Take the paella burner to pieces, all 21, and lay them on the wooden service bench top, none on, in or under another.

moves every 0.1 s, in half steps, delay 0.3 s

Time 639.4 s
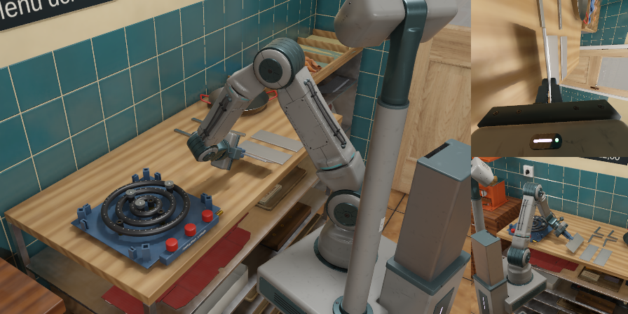C532 R509697570544554572529416545005e527595500

R500502500500500500540
R500500500500500500538
hold
hold
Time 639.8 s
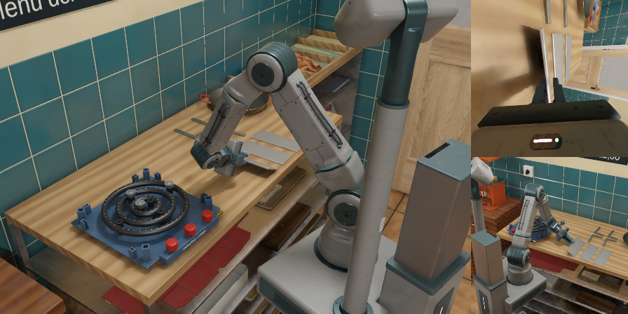C532 R510702571544553573529415545029e523598503

hold
hold
hold
hold
hold
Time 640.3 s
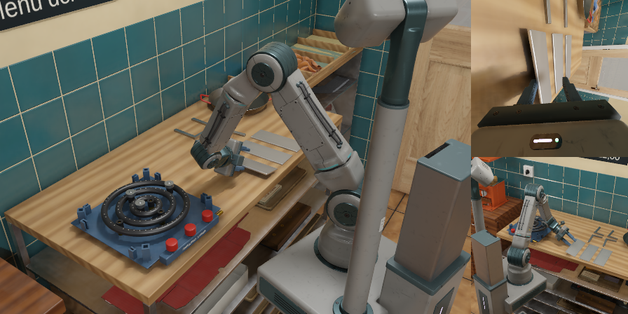C532 R510702571544553573529415545052e523598503

R488500481
R475496463500502500500
R470480455496512504500
R474466457491528507488
R470458455487558515500
R463460448482584522500
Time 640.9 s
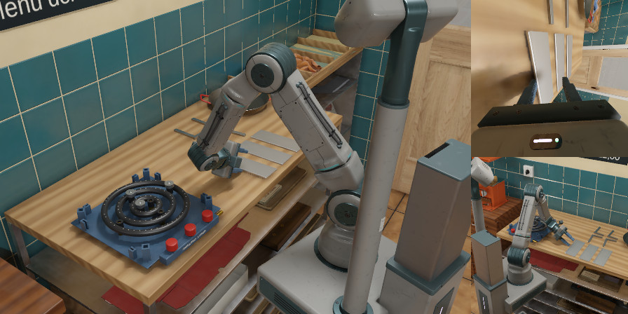C532 R507701567544553572529415544052e522599501

R457472448481596530500
R457480450487600535500
R453486449495602536500
R447490449499600536500
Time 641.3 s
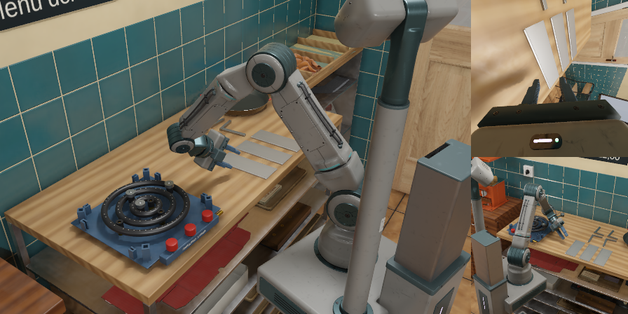C532 R501693557561565545554424535040e522599502

R442490452507600535500
R440492458513600533500
R438494460519600530500
R437494464524602526500
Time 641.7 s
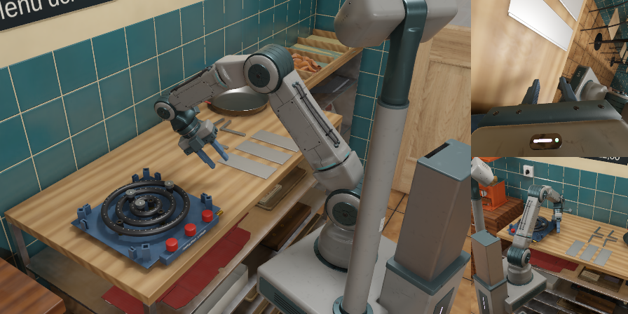C532 R489690544553585491582447478040e523600508

R439494468530602521500
R441496470533600515500
R441498470535600509500
R443498470534596503500e503488446
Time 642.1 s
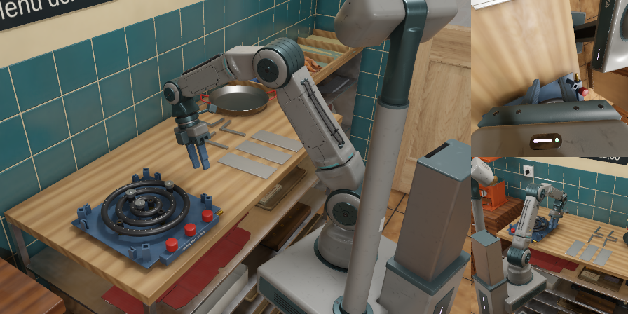C532 R476689534520595478550471418040e529594501

R439498464526574501500
R441500462518550498500
R462500474510524497500
R489500491
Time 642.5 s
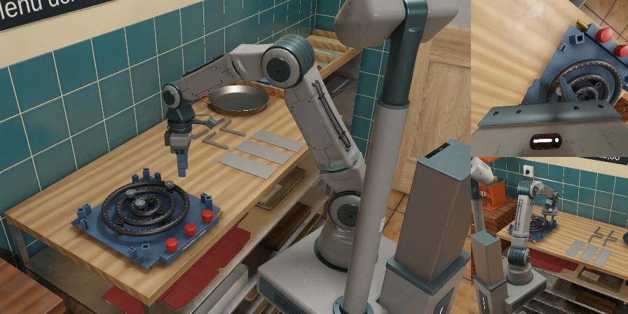C532 R464689527505600493490493401040e530591492

R500498500500502502500
hold
R500500500
R502502500
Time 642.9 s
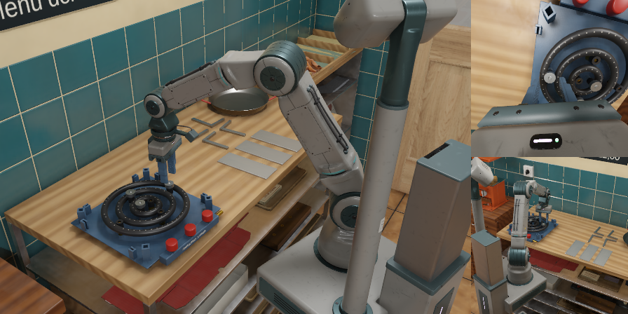C532 R456689522506600500468502405040e526593487

R500518500
R498532500
R498538500e477512490
R502532500e477512484
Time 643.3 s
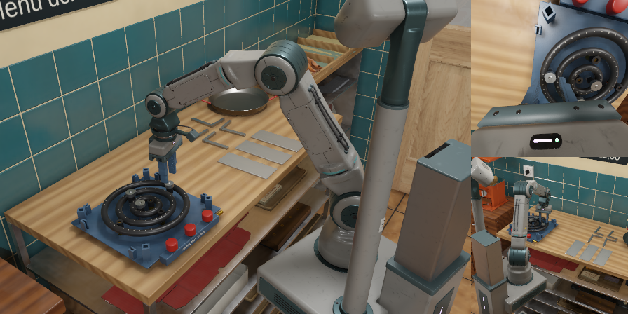C532 R456689522505600500467502406040e526593487

R500518498500498500500
hold
hold
R500500500500500500481
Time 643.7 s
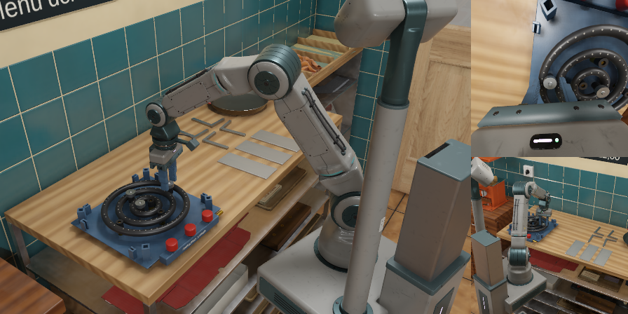C532 R455697521505600500467502406040e522595485

hold
hold
hold
hold
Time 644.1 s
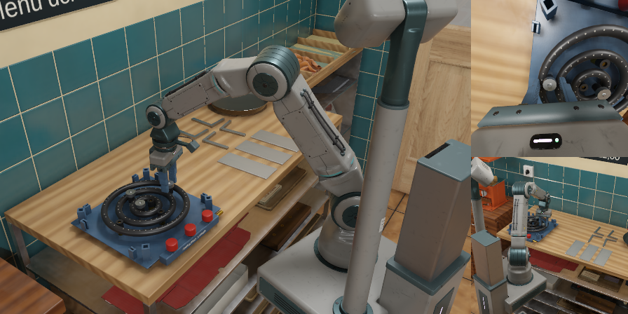C532 R455697521505600500468502405031e522595485

hold
R502498500500458500500
R502498500500412500500
R502498500500392500500
R502498500500384500500
R502498502500382500500
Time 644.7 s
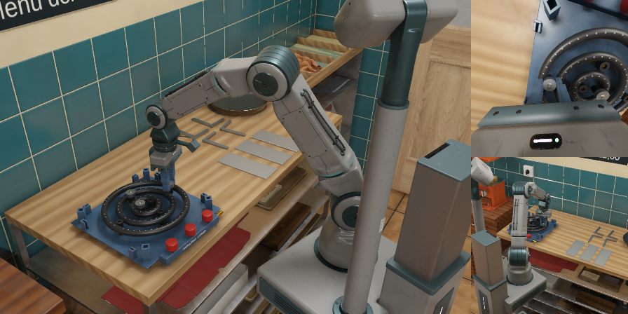C532 R456697521505600501480502402024e522595486

R500498502500382500500
R500498502500382500500
R500498502500382500500
R500498502500382500500
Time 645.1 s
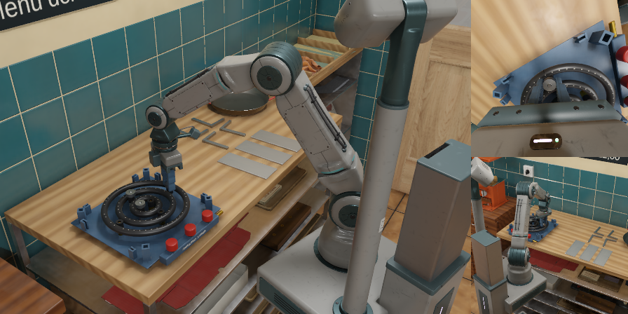C532 R456697522503600504561502421024e524594491

R500498504500382500500
R500498504500382500500
R500498502500382500500
R500498502500384500500
